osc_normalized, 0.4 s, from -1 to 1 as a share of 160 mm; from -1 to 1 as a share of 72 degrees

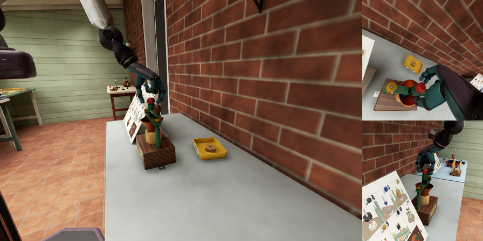R 441 -282 238, -2 0 -100, 75 -66 -1, 43, tips 15 18 124, 24 76 126, 6 76 125, -10 41 66, -21 39 60. Base. Camera 98 -793 348, 67 68 -31, 71 -71 -2

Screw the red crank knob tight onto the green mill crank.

[0.002, 0.012, -0.004, 0.006, -0.004, 0.337, 0.10, 0.000, 0.000, 0.000, 0.000, 0.000, 0.000, 0.000, 0.000, 0.000, 0.000, 0.000, 0.000, 0.000, 0.000, 0.000, 0.000, 0.000, 0.000]
